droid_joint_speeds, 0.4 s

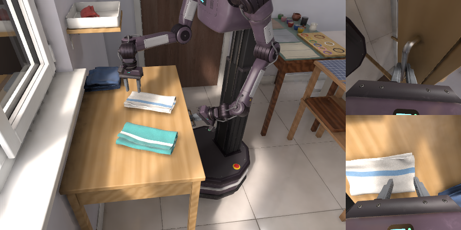R joints 17 -9 0 74 -69 -93 18, 485 -73 834, 0 9 -100, 81 -59 -6, 53. L joints -35 -8 19 72 -56 -2 63, 215 80 677, 55 -63 -54, 59 -15 79, 12. Torso joints 824. Base. Camera 707 1032 1577, -29 -72 -64, -93 37 0

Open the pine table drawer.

[0.00, 0.00, 0.00, 0.00, 0.00, 0.00, 0.00, 0.52, -0.10, 0.03, 0.02, 0.00, -0.05, 0.08, -0.04, 1.00, 0.000, 0.000, 0.000, 0.000]
